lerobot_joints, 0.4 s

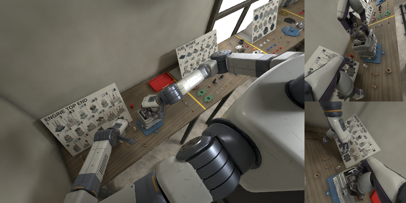R joints 56 9 -92 103 24 -72 62, 419 133 227, 0 -1 -100, 79 61 -1, 13, tips 15 27 124, 15 67 125, 7 42 73, -10 41 65, -21 40 59. L joints 19 72 -55 109 72 -29 -20, 417 296 170, 0 0 -100, -67 74 0, 81, tips 15 2 124, 24 -95 125, 6 -95 125, -10 -40 66, -22 -39 59. Torso joints 939. Base. Camera 88 344 950, 44 -31 -84, -58 -82 0
{"right_j1.pos": 56.2, "right_j2.pos": 9.4, "right_j3.pos": -91.9, "right_j4.pos": 103.2, "right_j5.pos": 23.9, "right_j6.pos": -71.7, "right_j7.pos": 61.7, "right_grip.pos": 13, "right_thumb_x.pos": 15.0, "right_thumb_y.pos": 27.3, "right_thumb_z.pos": 123.9, "right_index_x.pos": 15.1, "right_index_y.pos": 67.1, "right_index_z.pos": 125.1, "right_middle_x.pos": 6.5, "right_middle_y.pos": 42.5, "right_middle_z.pos": 73.0, "right_ring_x.pos": -10.3, "right_ring_y.pos": 41.0, "right_ring_z.pos": 65.0, "right_little_x.pos": -21.3, "right_little_y.pos": 39.7, "right_little_z.pos": 58.8, "left_j1.pos": 19.5, "left_j2.pos": 72.1, "left_j3.pos": -55.4, "left_j4.pos": 109.1, "left_j5.pos": 72.5, "left_j6.pos": -29.1, "left_j7.pos": -19.5, "left_grip.pos": 85, "left_thumb_x.pos": 15.0, "left_thumb_y.pos": 1.6, "left_thumb_z.pos": 124.4, "left_index_x.pos": 23.5, "left_index_y.pos": -94.8, "left_index_z.pos": 125.4, "left_middle_x.pos": 6.1, "left_middle_y.pos": -94.9, "left_middle_z.pos": 125.4, "left_ring_x.pos": -10.3, "left_ring_y.pos": -40.3, "left_ring_z.pos": 65.9, "left_little_x.pos": -21.6, "left_little_y.pos": -39.2, "left_little_z.pos": 59.3, "t1.pos": 939.1, "forward.pos": 0.0, "left.pos": 0.0, "turn_left.pos": 0.0}

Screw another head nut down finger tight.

{"right_j1.pos": 69.5, "right_j2.pos": 12.9, "right_j3.pos": -100.4, "right_j4.pos": 95.7, "right_j5.pos": 63.3, "right_j6.pos": -41.3, "right_j7.pos": 8.2, "right_grip.pos": 13, "right_thumb_x.pos": 14.3, "right_thumb_y.pos": 26.8, "right_thumb_z.pos": 123.9, "right_index_x.pos": 15.0, "right_index_y.pos": 67.2, "right_index_z.pos": 125.2, "right_middle_x.pos": 6.5, "right_middle_y.pos": 43.5, "right_middle_z.pos": 74.1, "right_ring_x.pos": -10.3, "right_ring_y.pos": 40.0, "right_ring_z.pos": 66.0, "right_little_x.pos": -21.3, "right_little_y.pos": 38.7, "right_little_z.pos": 59.8, "left_j1.pos": 19.5, "left_j2.pos": 72.1, "left_j3.pos": -55.4, "left_j4.pos": 109.1, "left_j5.pos": 72.5, "left_j6.pos": -29.1, "left_j7.pos": -19.5, "left_grip.pos": 85, "left_thumb_x.pos": 15.1, "left_thumb_y.pos": 1.9, "left_thumb_z.pos": 124.7, "left_index_x.pos": 23.5, "left_index_y.pos": -94.9, "left_index_z.pos": 125.4, "left_middle_x.pos": 6.1, "left_middle_y.pos": -94.7, "left_middle_z.pos": 125.3, "left_ring_x.pos": -10.4, "left_ring_y.pos": -40.3, "left_ring_z.pos": 65.4, "left_little_x.pos": -20.7, "left_little_y.pos": -38.6, "left_little_z.pos": 59.5, "t1.pos": 938.4, "forward.pos": 0.0, "left.pos": 0.0, "turn_left.pos": 0.0}
